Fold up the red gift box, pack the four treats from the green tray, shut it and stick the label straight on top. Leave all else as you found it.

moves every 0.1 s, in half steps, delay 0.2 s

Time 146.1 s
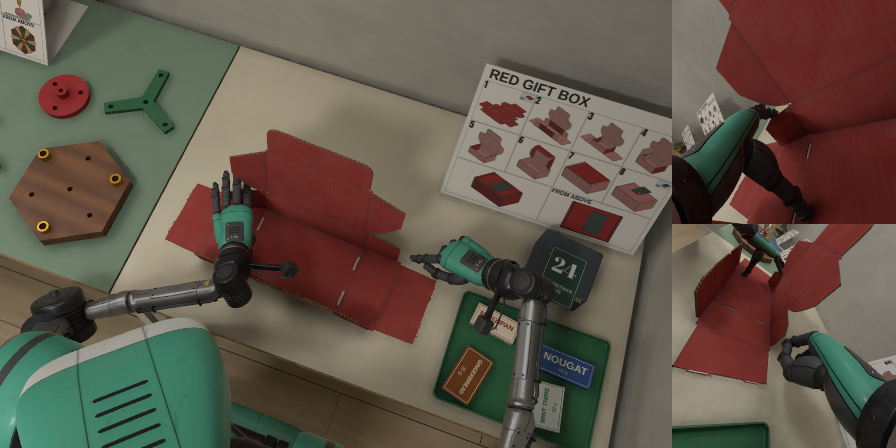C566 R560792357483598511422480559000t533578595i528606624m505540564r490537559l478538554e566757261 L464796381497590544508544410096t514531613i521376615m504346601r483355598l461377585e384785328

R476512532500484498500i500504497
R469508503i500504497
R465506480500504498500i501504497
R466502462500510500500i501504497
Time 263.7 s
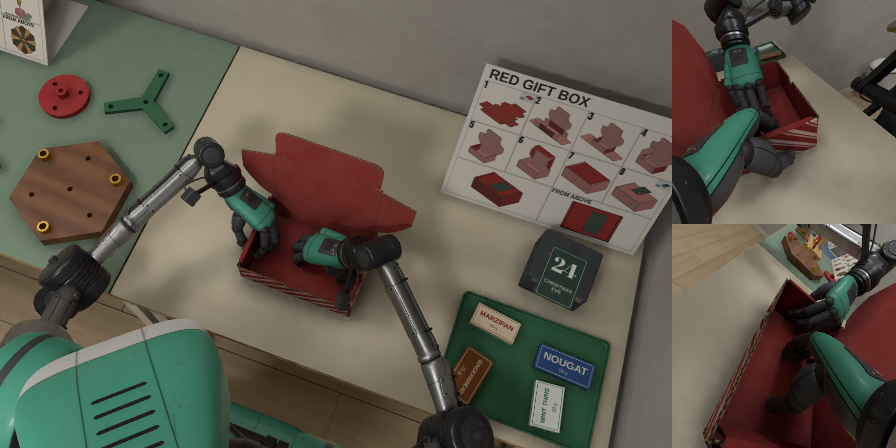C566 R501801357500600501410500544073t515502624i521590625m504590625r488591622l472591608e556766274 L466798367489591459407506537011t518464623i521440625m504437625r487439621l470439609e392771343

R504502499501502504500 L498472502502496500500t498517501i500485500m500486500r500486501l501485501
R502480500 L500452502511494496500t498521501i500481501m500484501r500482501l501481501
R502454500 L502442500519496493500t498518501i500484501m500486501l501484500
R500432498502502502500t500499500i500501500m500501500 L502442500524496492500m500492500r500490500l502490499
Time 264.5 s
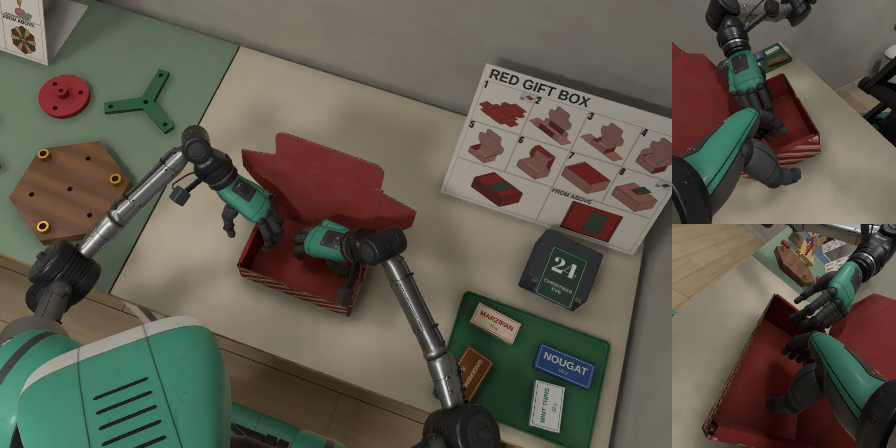C566 R501787357499600502411498546073t515503624i521591625m504591625r488591622l472591608e559761275 L466782368496597477406504533061t515491625i521415626m504415625r487415622l472413609e385769344

R568468471498504500500 L470476509517474497500
R585482464496504497500 L460484509512466500500
R594488460498506498500 L454490510510464504500
R597492456498504498500 L452492510508462503500
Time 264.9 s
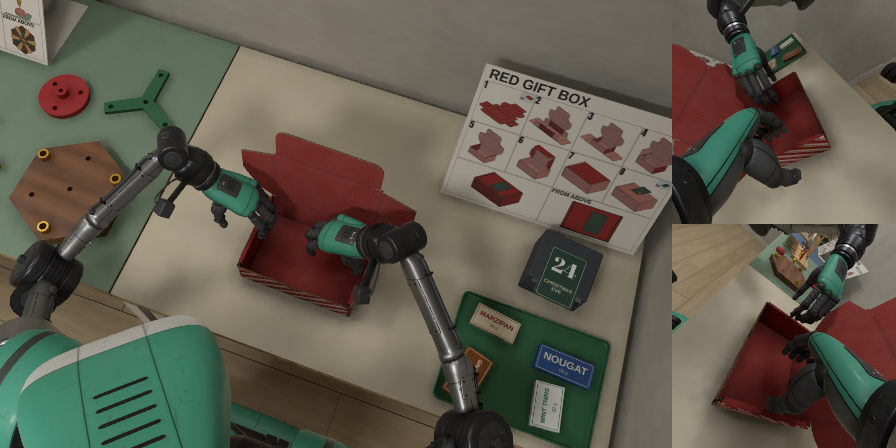C566 R512777353499600502412498548073t515503624i521591625m504591625r488591622l472591608e564757268 L462776371502600491402504519062t515491625i521415626m504414625r487414622l473412609e376768342

R597494454498504498500 L452492510506462503500
R597494454496506497500e524464433 L454492510506462503500
R597496454e520460434 L455492512506464503500
R593498447498506500500 L459494513504464503500
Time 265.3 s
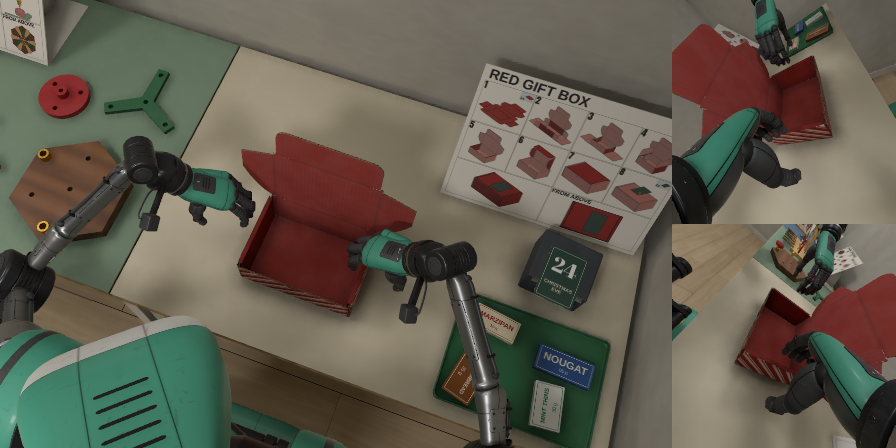C566 R534775343501600501414500551073t515503624i521591625m504591625r488591622l472591608e570751254 L451773373502600498401501488062t515491625i521415626m504414625r487414622l473412609e365767337

R584502440498506500500 L463496514504462503500
R574508428498506498500 L467500514502462502500
R567510420498504498500 L467500516500462502500
R562512413498504500500 L469500517500462500500
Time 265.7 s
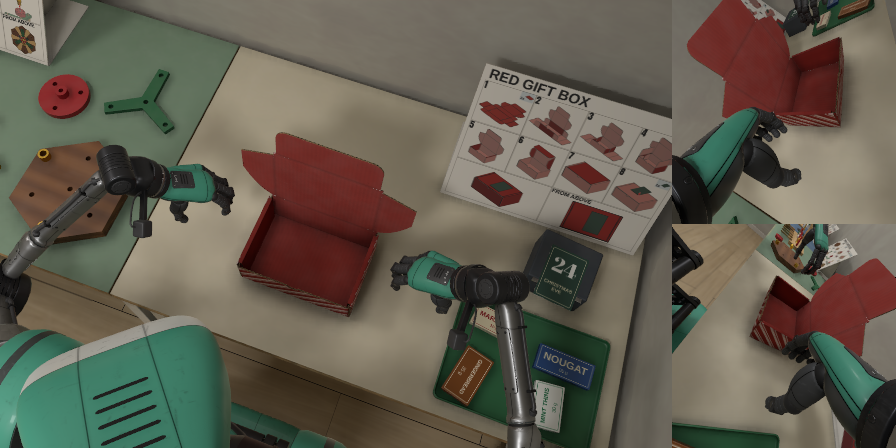C566 R552775330501600500416501555073t515503624i521591625m504591625r488591622l472591608e572740238 L443772376500600500407501463062t515491625i521415626m504414625r487414622l473412609e357765333

R560516411498506500500e479364423 L471500517500460500500
R561516409500506500500e468378438 L469502517500460500500
R561514409500506500500 L469500517500462500500
R549510429 L471502515500462502500
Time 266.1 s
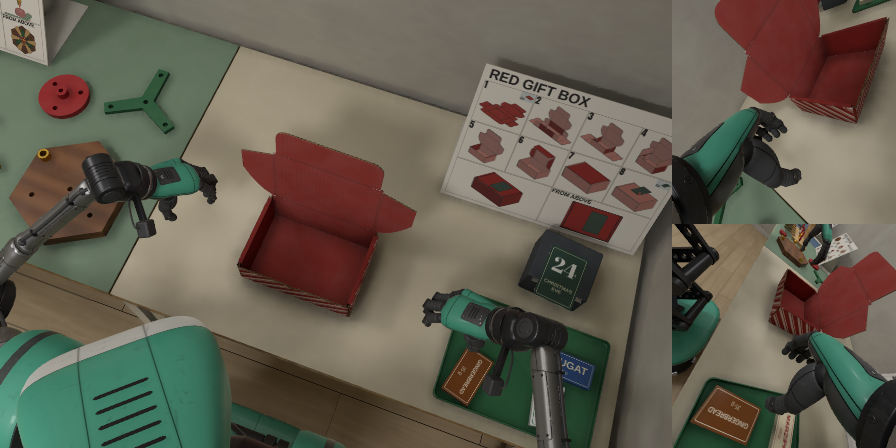C566 R564778313502600500418502558073t515503624i521591625m504591625r488592622l472591608e568715221 L437772380501600500421501438062t515491625i521415626m504414625r487414622l473412609e352764330

R525504464 L473498518500462502500
R506502491 L478500512500470500500
R500502500 L486500508500484500500
hold
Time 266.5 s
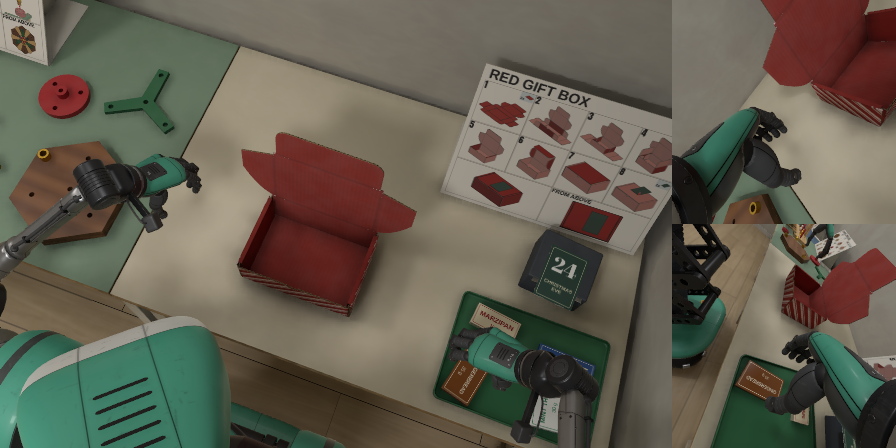C566 R571779303502600500419501559073t515503624i521591625m504591625r488592622l472591608e565708217 L432772383500600500438500422062t515491625i521415626m504414625r487414622l473412609e350763329

L500500500
hold
hold
hold
L498500498
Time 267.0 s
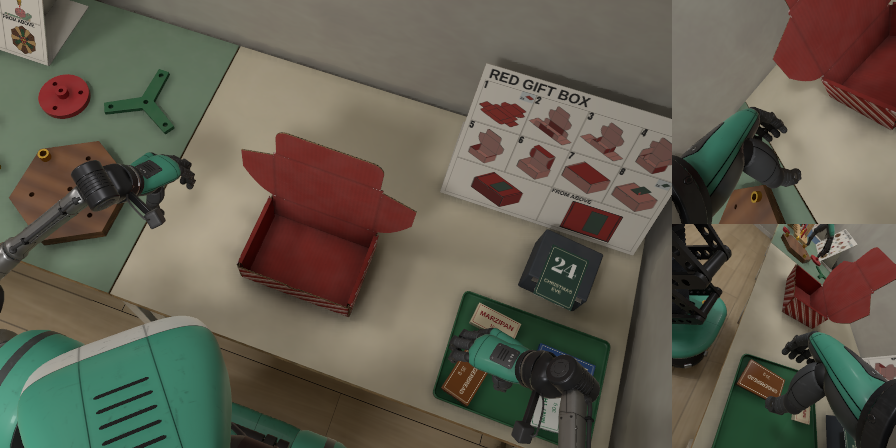C566 R571779303502600500419502559073t515503624i521591625m504591625r488592622l472591608e565708217 L431772383500600500441500419062t515491625i521415626m504414625r487414622l473412609e350763328

hold
hold
hold
R500522500500502500500t500501500i500499500m500499500r500499500l500501500
R500544502
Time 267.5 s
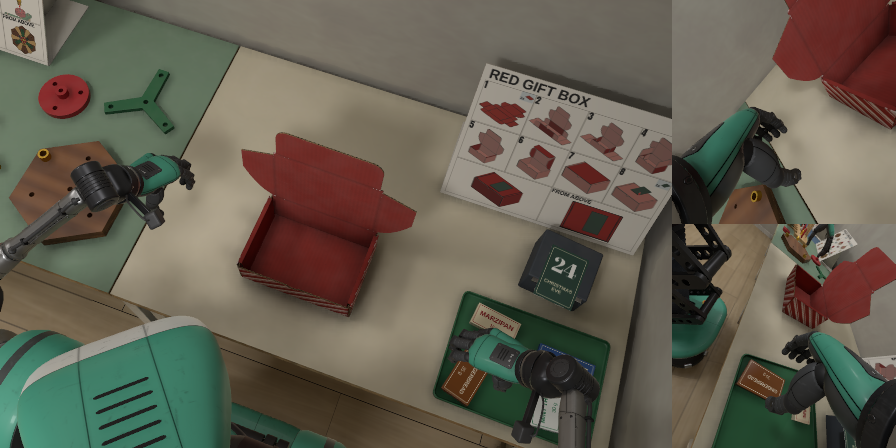C566 R571779303502600500419502559073t515503624i521591625m504591625r488592622l472591608e565708217 L431772383500600500441500419062t515491625i521415626m504414625r487414622l473412609e350763328

R500554500
R500552500
R500548500
R498544500
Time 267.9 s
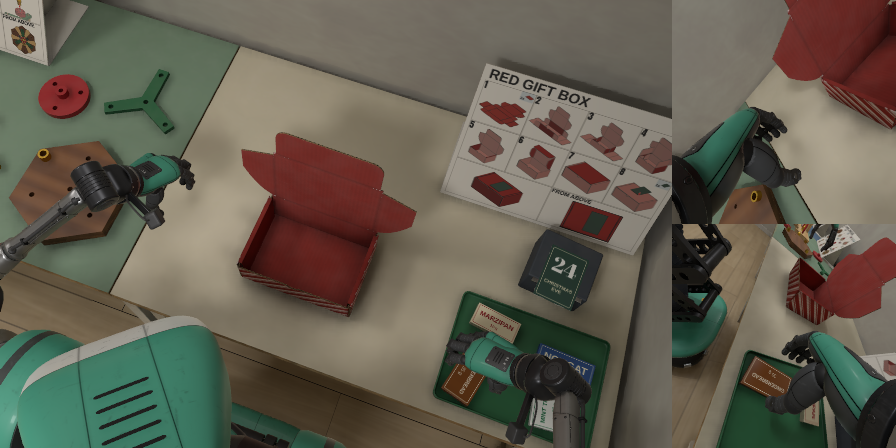C566 R571789303502600500420502560072t515504624i521590625m504590625r488591622l472592608e566711219 L431772383500600500441500419062t515491625i521415626m504414625r487414622l473412609e350763328

R500538500
R500532498
R505520497
R509508494
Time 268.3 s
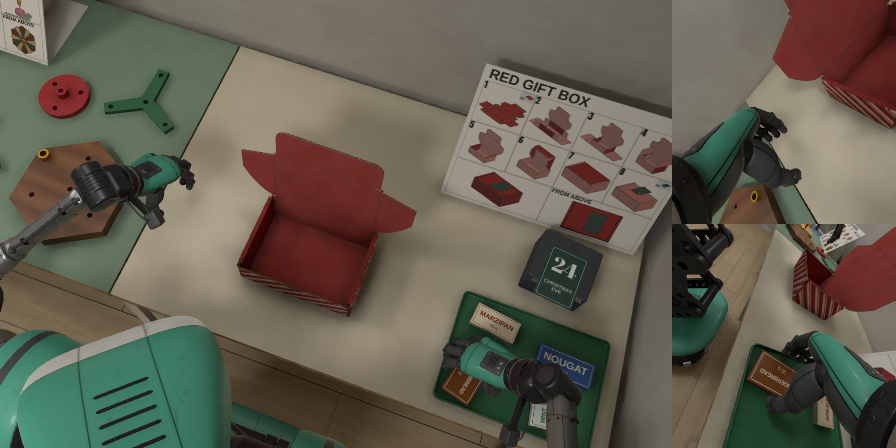C566 R570797303502600500420502559072t515504624i521590625m504590625r488591622l472592608e568715220 L431772383500600500441500419062t515491625i521415626m504414625r487414622l473412609e350763328

R509504494
R505508495
R500512498
R500512500
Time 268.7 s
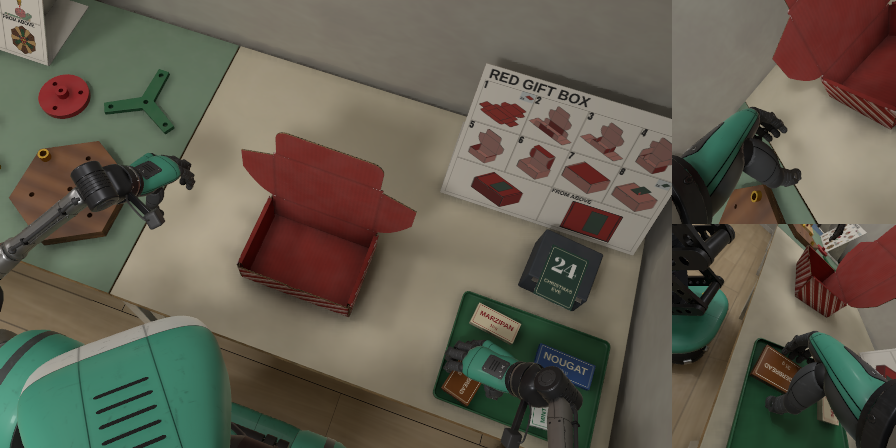C566 R572799302502600500420502560072t515504624i521590625m504590625r488591622l472592608e568715220 L431772383500600500441500419062t515491625i521415626m504414625r487414622l473412609e350763328

hold
R500502500
hold
hold
Rt500507500i500495500m500494500r500496500l500492501
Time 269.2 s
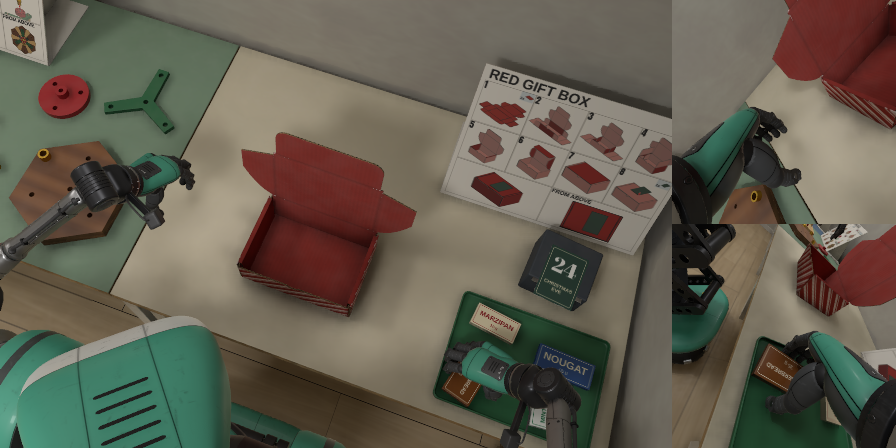C566 R572801302502600500420501560072t515504624i521590625m504590625r488591622l472592608e568716221 L431772383500600500441500419062t515491625i521415626m504414625r487414622l473412609e350763328

Rt500513500i500489500m500489500r500490500l500487501
Rt500513500i500488500m500488500r500489500l500487500
Rt500511500i500488500m500488500r500489500l500496500
Rt500502500i500501500m500501500r500500499
Rt500508500i500499500m500501500r500499499
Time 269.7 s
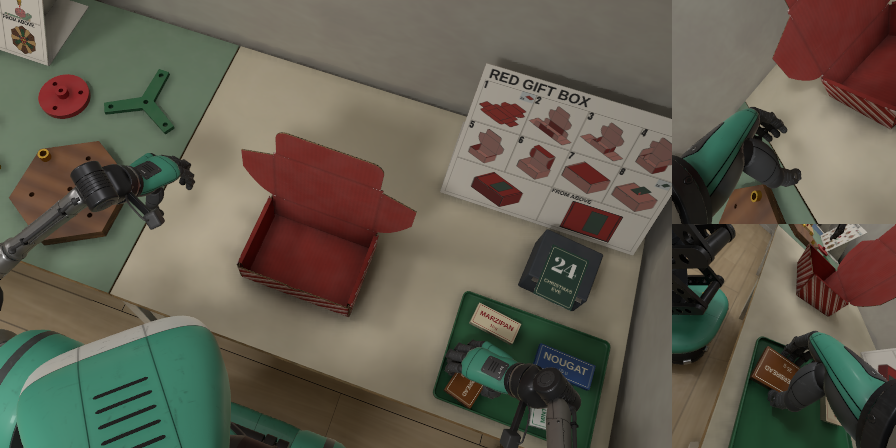C566 R572800303501600500420501560055t516512624i521581625m504581625r488581622l472578609e568716221 L431772383500600500441500419062t515491625i521415626m504414625r487414622l473412609e350763328

Rt500515499i500498500m500500499r500499499
Ri500495500m500497500r500499500
Rt500515498i500493499m500494499l500499500
Ri500492499r500498500l500498500
hold
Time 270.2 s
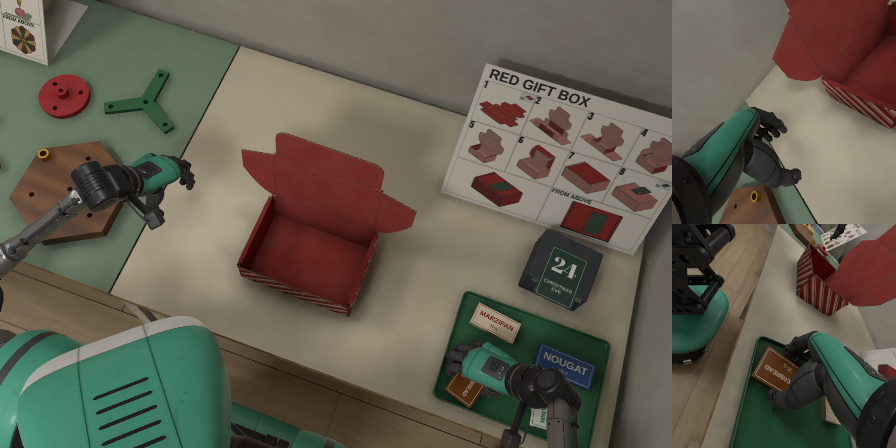C566 R572801302502600500420501560053t516514625i521582625m504582625r488582622l472579609e568716221 L431772383500600500441500419062t515491625i521415626m504414625r487414622l473412609e350763328

hold
R498478500
R496454499
R490432500
R484426501
R476426510
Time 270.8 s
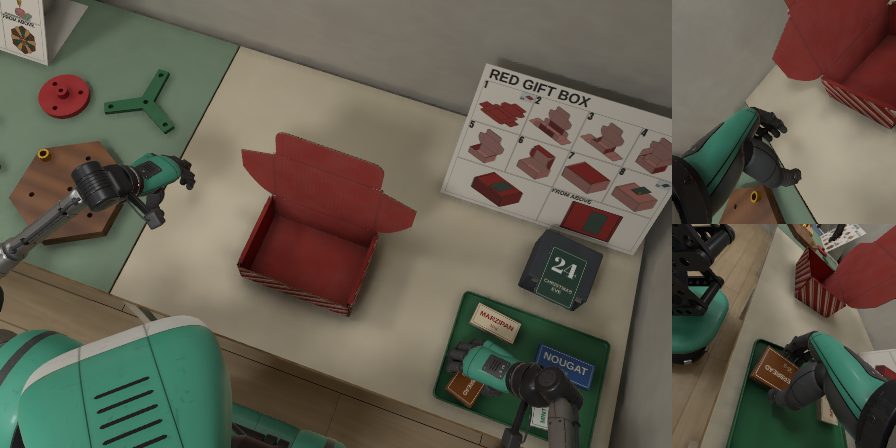C566 R571793302502600500420502560053t516514625i521582625m504582625r488582622l472578609e567712219 L431772383500600500441500419062t515491625i521415626m504414625r487414622l473412609e350763328

R469432525500498500500e496484501
R461446548500494502500
R456462567500490502500
R451476583500488502500t499515498
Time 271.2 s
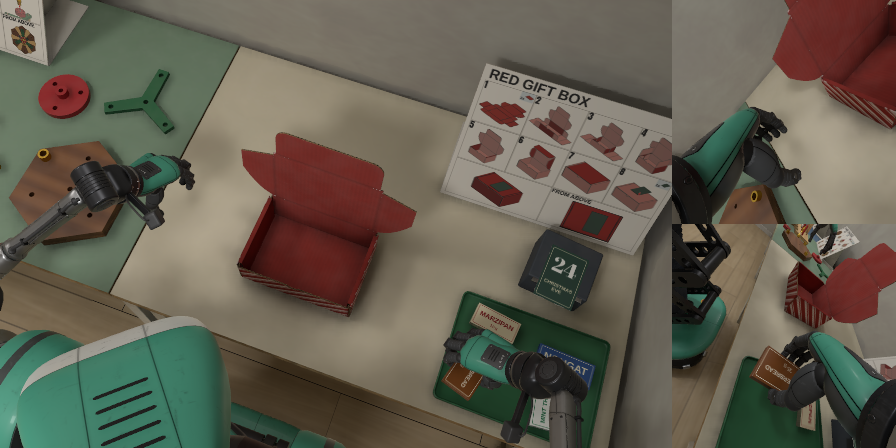C566 R566780306502600500419502559053t516514625i521582625m504582625r488582622l472578609e566710219 L431772383500600500441500419062t515491625i521415626m504414625r487414622l473412609e350763328

R450482589500488500500
R448484590500488500500
R442484589502490500500e501638612
R432484586502490500500e491588610
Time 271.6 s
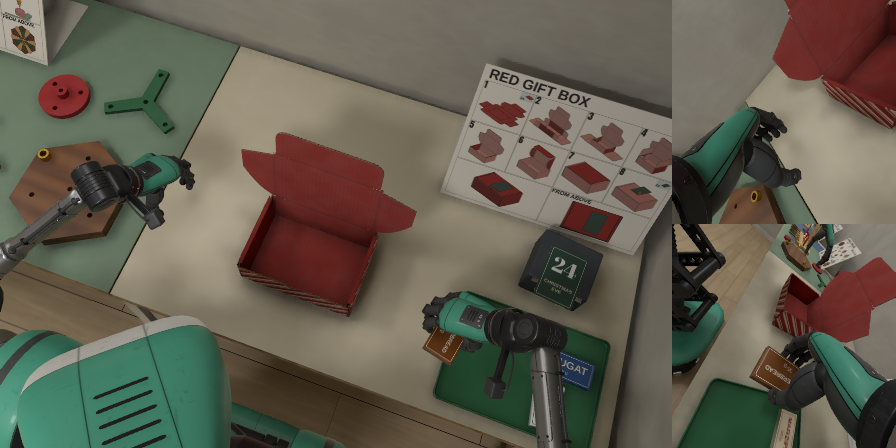C566 R556776322501600499414502552053t515514624i521582625m504582625r488582622l472578609e572737233 L431772383500600500441500419062t515491625i521415626m504414625r487414622l473412609e350763328

R422488576500490498500
R410492561500492498500
R404498550502494500500
R401500545502494500500
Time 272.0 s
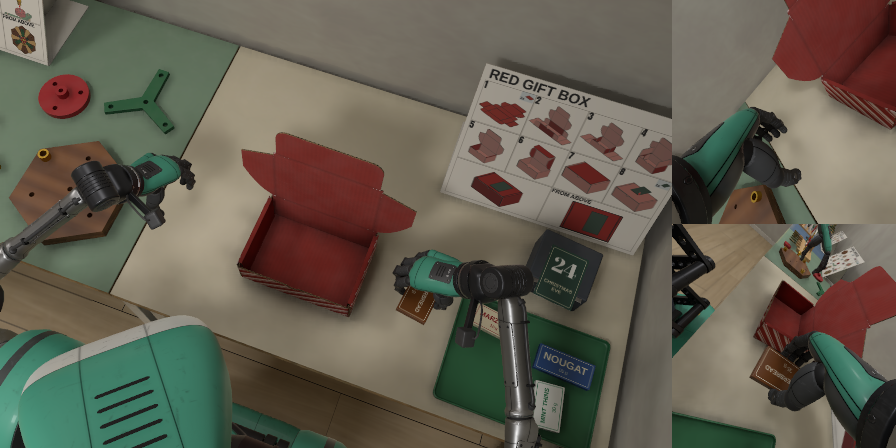C566 R540773340502600499411502545053t515514624i521582625m504582625r488582622l472578609e569751254 L431772383500600500441500419062t515491625i521415626m504414625r487414622l473412609e350763328

R397502545502494500500
R397502545
R397502543502496500500
R399500543500494500500
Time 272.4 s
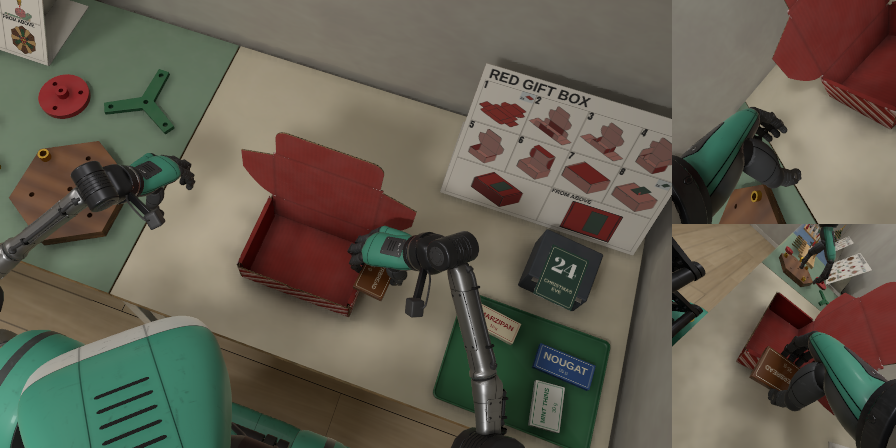C566 R522773349502600500409502542053t515514624i521582625m504582625r488582622l472578609e564757269 L431772383500600500441500419062t515491625i521415626m504414625r487414622l473412609e350763328

R397498545
R401506543502496500500
R408516539e458506554
R424534529502498502500
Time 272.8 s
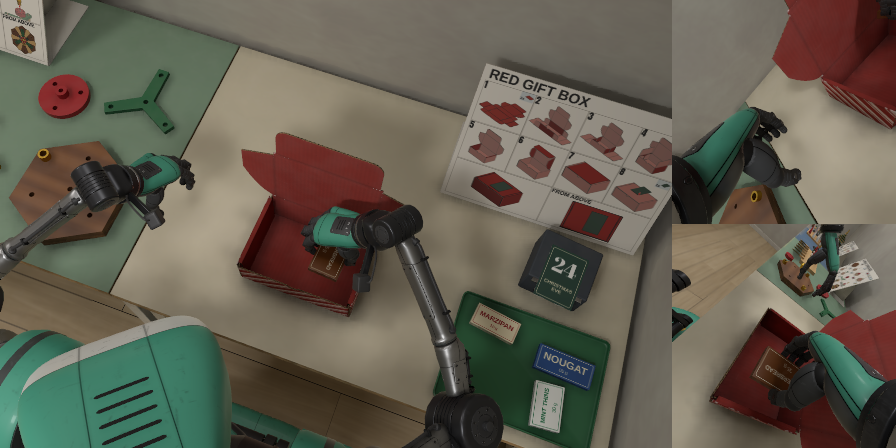C566 R501773358502600499408502539053t515514624i521582625m504582625r488582622l472578609e555759284 L431772383500600500441500419062t515491625i521415626m504414625r487414622l473412609e350763328

R442548520 L500498498
R463564512
R481572507
R493572503
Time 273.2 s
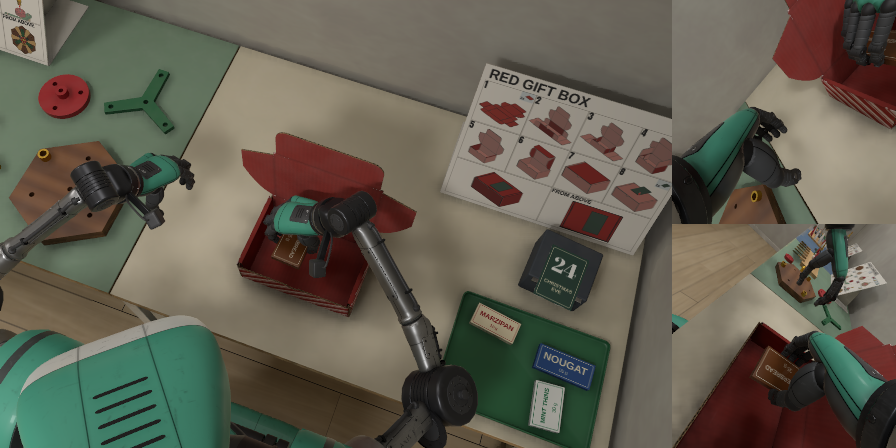C566 R486781364502600500408502538053t515514624i521582625m504582625r488582622l472578609e548762289 L431772383500600500441500419062t515491625i521415626m504414625r487414622l473412609e350763328

R498568502
R500558500
R500550498
R502530498
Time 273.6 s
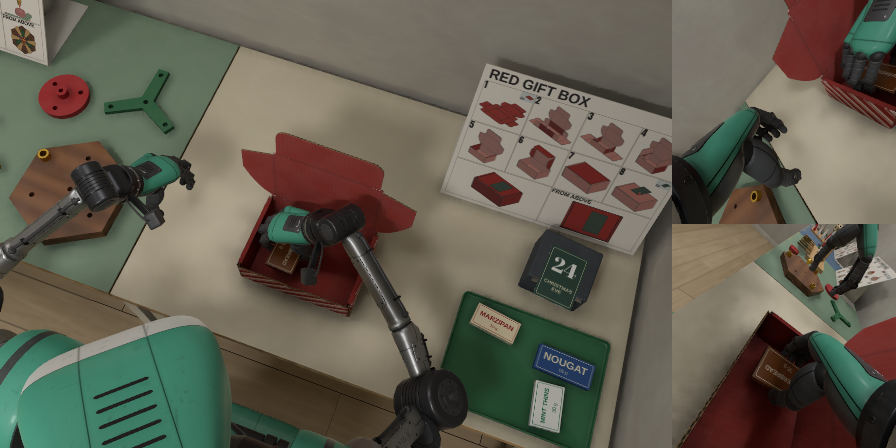C566 R484797364501600500408501538053t515514624i521582625m504582625r488582622l472578609e547768287 L431772383500600500441500419062t515491625i521415626m504414625r487414622l473412609e350763328

hold
R500500500
hold
Rt499512499i500494500m501495500
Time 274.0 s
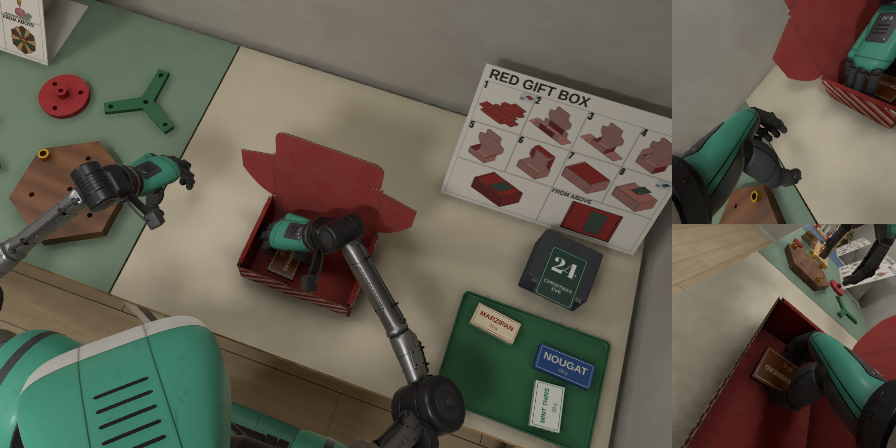C566 R485801364501600500408501538053t515514624i521582625m504582625r488582622l472578609e546769285 L431772383500600500441500419062t515491625i521415626m504414625r487414622l473412609e350763328

Rt500504500i500498500m500498500r500499500
Rt500499500i500501500m500501500r500501500
Rt500499500i500501500l500502500
Rt500499500i500502500m500502500r500502500l500503500
Rt500498500i500502500m500503500r500503500l500504500
Rt500494500i500505500m500506500r500505500l500506500
Rt500493500m500506500l501506500
Ri500502500m500506500
Rt500499500
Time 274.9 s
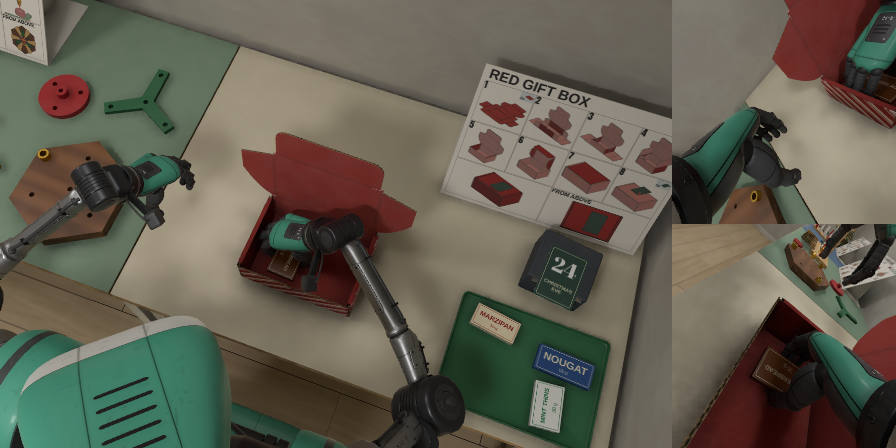C566 R485801364501600500408501538063t515509625i521587625m504586625r488587622l472585609e546769285 L431772383500600500441500419062t515491625i521415626m504414625r487414622l473412609e350763328

R500498500l500502500
R500484500l499502500
R500466500
R500444500
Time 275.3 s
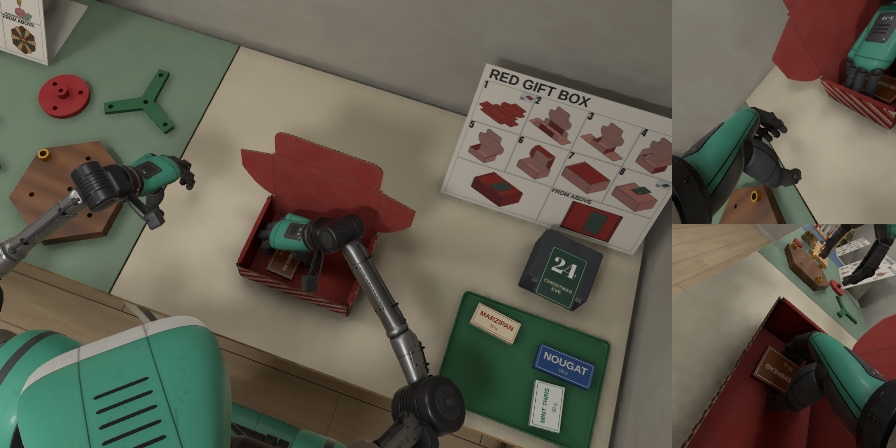C566 R485800364501600500408501538068t515506625i521588625m504591625r488588622l473589609e547769286 L431772383500600500441500419062t515491625i521415626m504414625r487414622l473412609e350763328

R500432498m500498500
R509420495m500496500
R521418494
R544428483500504500500
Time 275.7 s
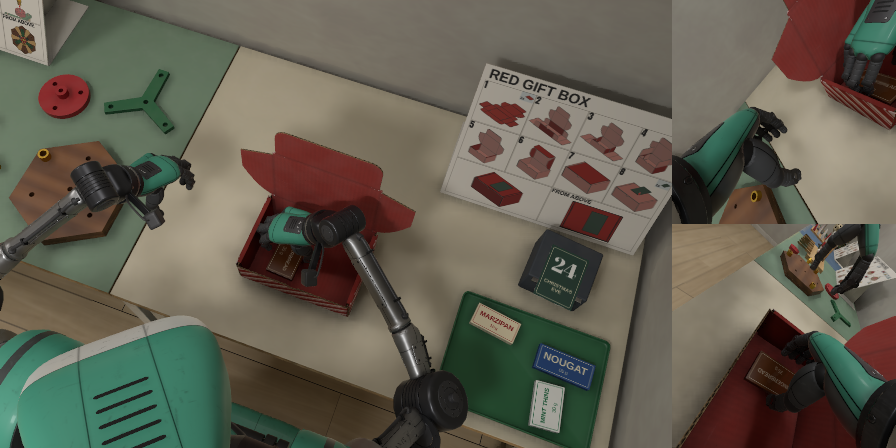C566 R485787364501600500408501538068t515506625i521588625m504589625r488588622l472589609e548765288 L431772383500600500441500419062t515491625i521415626m504414625r487414622l473412609e350763328

R564444473500508500500e542472471
R584464464498516500500
R594480460498524500500
R601492455498528500500
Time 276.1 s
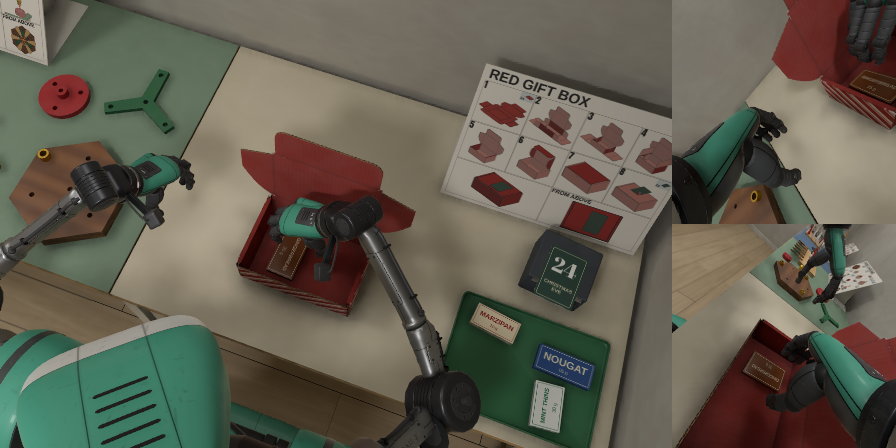C566 R497775359502600501410501543066t515506625i521588625m504587625r488588622l472589609e555759283 L431772383500600500441500419062t515491625i521415626m504414625r487414622l473412609e350763328

R604498453500530500500
R604500453500532500500
R603502455498532500500
R603502455498532500500
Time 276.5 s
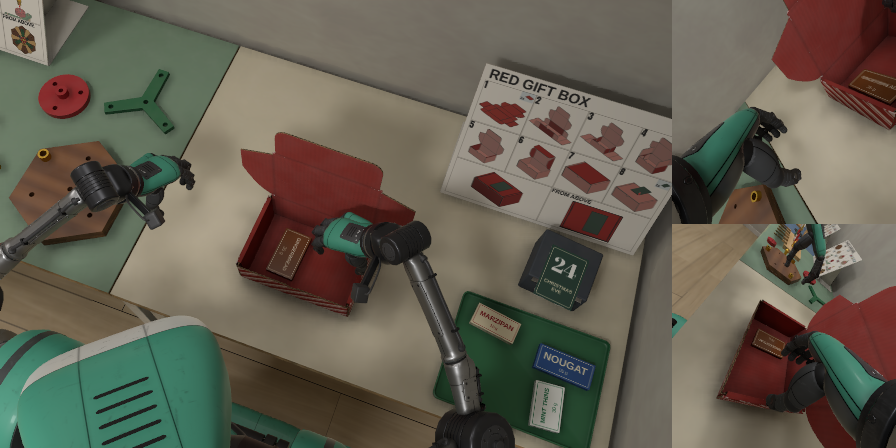C566 R516774351501600500419501559066t515506625i521588625m504587625r488588622l472589609e565757264 L431772383500600500441500419062t515491625i521415626m504414625r487414622l473412609e350763328

R601504457498532500500
R599502458498534500500
R594502464500534500500
R580502471500536498500
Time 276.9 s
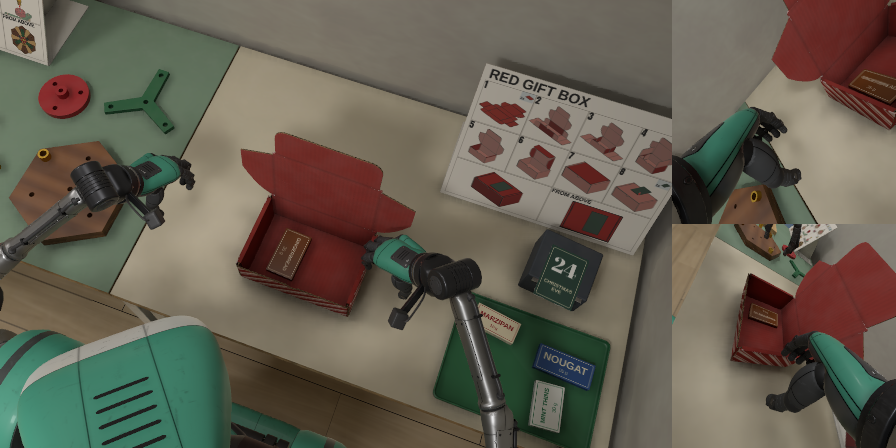C566 R539775341501600499438501578066t515506625i521588625m504587625r488588622l472589609e571748245 L431772383500600500441500419062t515491625i521415626m504414625r487414622l473412609e349763328

R567504479500536498500
R553504487498536500500
R548504490498538500500
R546506492500540500500
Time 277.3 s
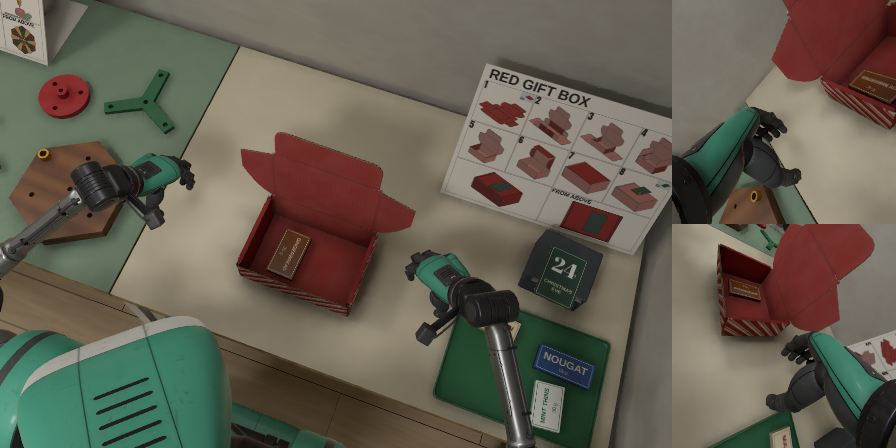C566 R552775337501600499456501590066t515506625i521588625m504587625r488588622l472589609e572736232 L431772383500600500441500419062t515491625i521415626m504414625r487414622l473412609e350763328

R546506492500540498500
R546506492500538500500
R544506492500538500500
R544506492500540500500
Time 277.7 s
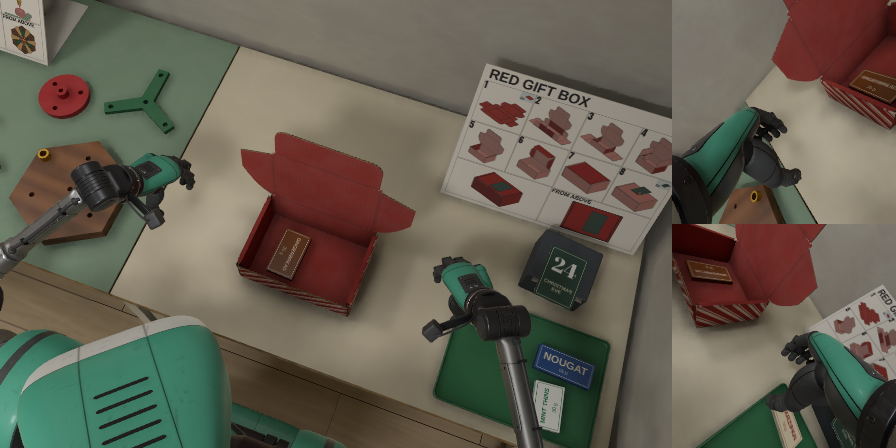C566 R563777335501600498486502599066t515506625i521588625m504587625r488588622l472589609e571726227 L431772383500600500441500419062t515491625i521415626m504414625r487414622l473412609e350763328

R544506492500540498500
R546504494500538498500
R544506493500538500500
R544506493500538500500
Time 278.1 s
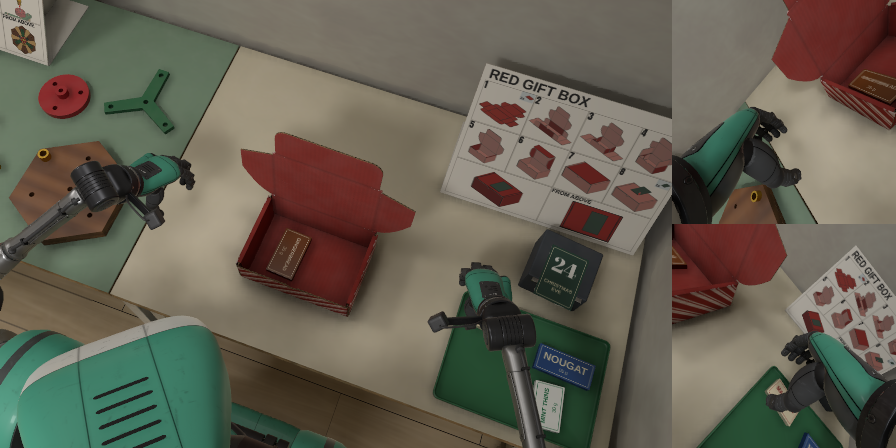C566 R571778334500600498511502599066t515506625i521588625m504587625r488588622l472589609e570720225 L431772383500600500441500419062t515491625i521415626m504414625r487414622l473412609e350763328

R544506492500540498500
R544506492500540498500
R542506493500538500500
R529504497500524500500
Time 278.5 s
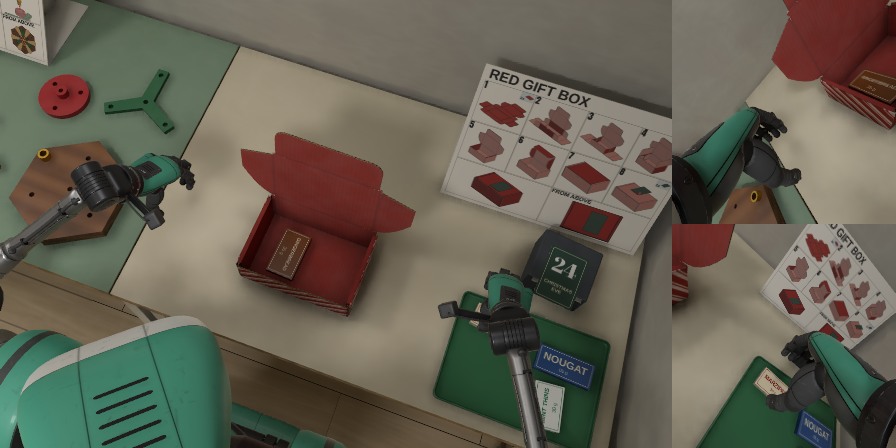C566 R581779332500600498538501593066t515506625i521588625m504587625r488588622l472589609e570719225 L431772383500600500441500419062t515491625i521415626m504414625r487414622l473412609e350763328

hold
hold
hold
hold
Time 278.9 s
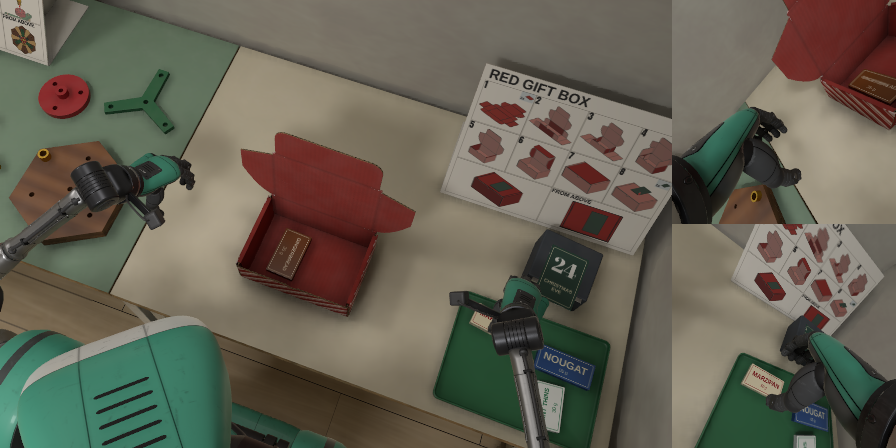C566 R585780332500600499550501586066t515506625i521588625m504587625r488588622l472589609e570721226 L431772383500600500441500419062t515491625i521415626m504414625r487414622l473412609e350763328

hold
R502520500t500504500i500496500m500497500r500496500l501497500
R504542501t500506500m500498500
R502554500500498500500t500501500i500498500r500498500l501500500
R502550500t500503500i500497500m500499500r500499500l500500499
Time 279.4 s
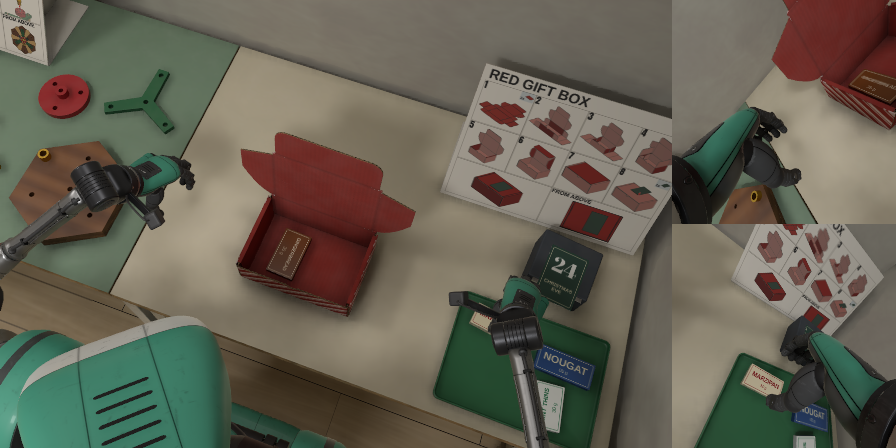C566 R586784332500600498550501586061t515509625i521585625m504585625r488585622l473586610e571722226 L431772383500600500441500419062t515491625i521415626m504414625r487414622l473412609e350763328

R502546498t500511499i500493500m500496500
R500544498500500500500t500502500i500498500m500499500l500499500
R500540498t500497500i500502500
R500532498
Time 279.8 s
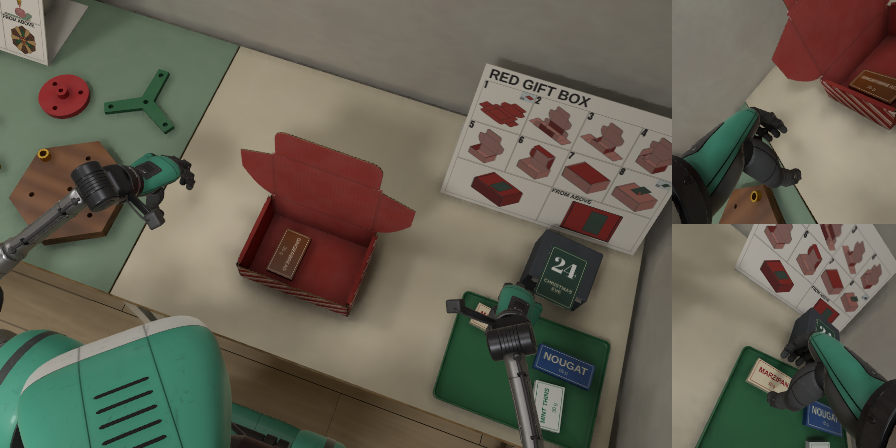C566 R586793332500600499549501587052t515515624i521580625m504583625r488584622l473586609e571727227 L431772383500600500441500419062t515491625i521415626m504414625r487414622l473412609e350763328

R497518495t500496500
R494508491
R494506491
R497510495
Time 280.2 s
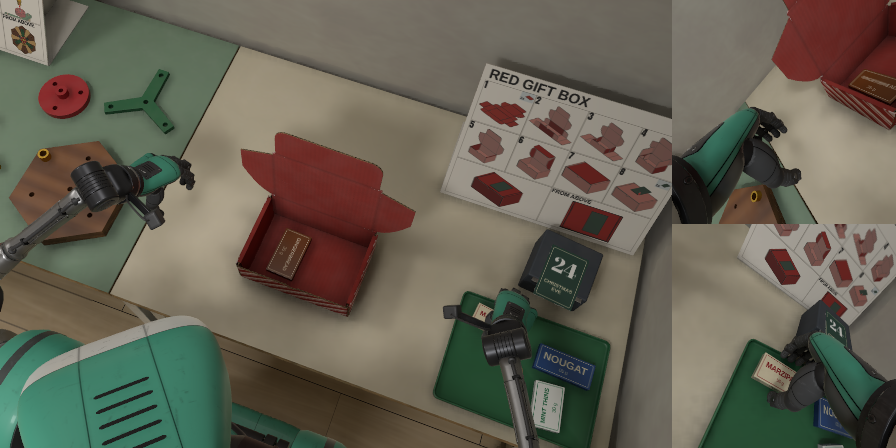C566 R586798331500600498549501587059t515510625i521584625m504584625r488584622l473587609e571727227 L431772383500600500441500419062t515491625i521415626m504414625r487414622l473412609e350763328

R500512498
R500512500
hold
hold
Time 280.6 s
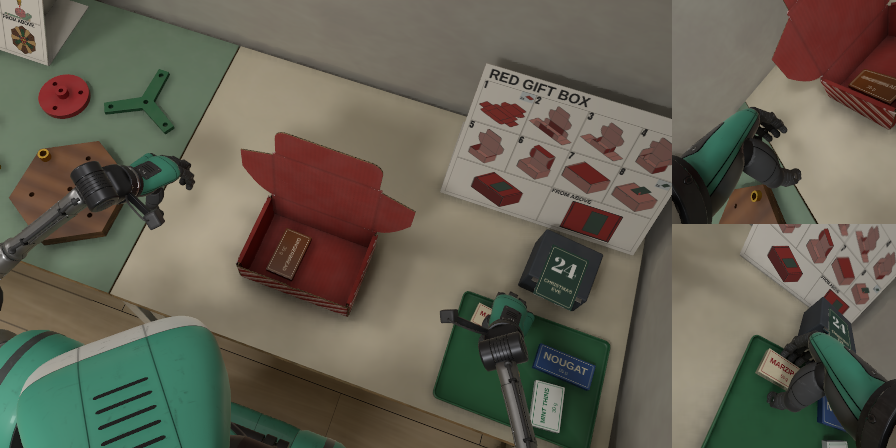C566 R585800330500600498549501587059t515510625i521584625m504584625r488584622l473587609e571727227 L431772383500600500441500419062t515491625i521415626m504414625r487414622l473412609e350763328

Rt500503500i500497500m500497500r500497500l500498500
R500504500t500508500i500491500m500492500r500492500l500493500
Rt500512500i500488500m500488500r500488500l500489500
Rt500511500i500488500m500488500r500488500l500490500
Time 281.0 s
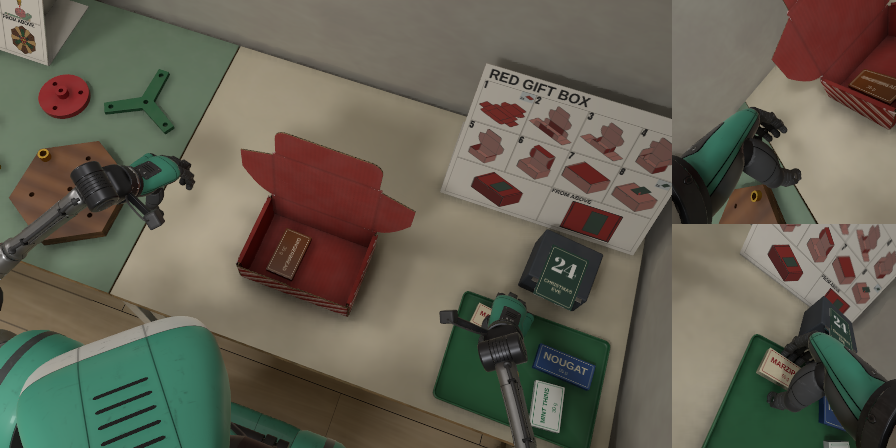C566 R585801330500600499549501587056t515511625i521581625m504581625r488581622l473584610e571728227 L431772383500600500441500419062t515491625i521415626m504414625r487414622l473412609e350763328

Rt500511500i500493500m500494500r500495500l500491500
Rt500500499i501500500m500501500l500496500
Rt500506499i500498500m500500499r500499500l500497500
R500500498t501512498i500495499m500498499
